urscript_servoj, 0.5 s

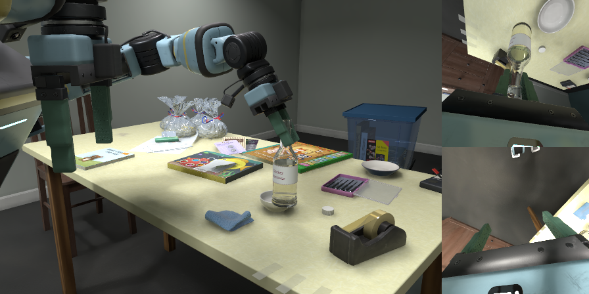R joints 153 47 -85 116 -61 104 -107, 412 -200 272, 0 0 -100, 0 100 0, 110. L joints 145 29 -106 76 100 -60 18, 702 138 197, 44 -25 -86, 49 87 0, 24. Torso joints 287. Camera 579 -611 376, -3 97 -25, 100 2 -2
servoj([2.6711, 0.8213, -1.4860, 2.0195, -1.0577, 1.8115, -1.8632]) # right
rq_move(0) # right
servoj([2.5325, 0.5022, -1.8430, 1.3342, 1.7378, -1.0492, 0.3140]) # left
rq_move(200) # left
set_torso([0.287])

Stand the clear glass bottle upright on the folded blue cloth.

servoj([2.6734, 0.8199, -1.4851, 2.0181, -1.0564, 1.8133, -1.8625]) # right
servoj([2.6500, 0.7325, -1.8768, 1.8425, 1.6209, -1.0567, 0.6133]) # left
rq_move(255) # left
set_torso([0.286])
